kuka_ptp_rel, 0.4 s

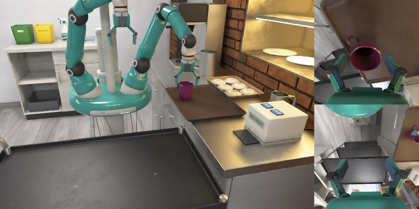R joints -52 33 55 -13 107 50, 365 68 320, 0 0 -100, 0 100 0, 96. L joints 23 0 115 -21 58 -34, 349 397 88, 1 0 -100, 35 94 0, 96. Torso joints 514. Camera 1465 -13 535, -88 20 -43, 22 98 0

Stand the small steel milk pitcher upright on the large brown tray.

R: PTP_REL {A1 0.04, A2 0.06, A3 -0.10, A4 0.00, A5 0.04, A6 -0.04}
L: PTP_REL {A1 6.07, A2 -1.81, A3 -10.36, A4 9.28, A5 1.86, A6 -5.64}
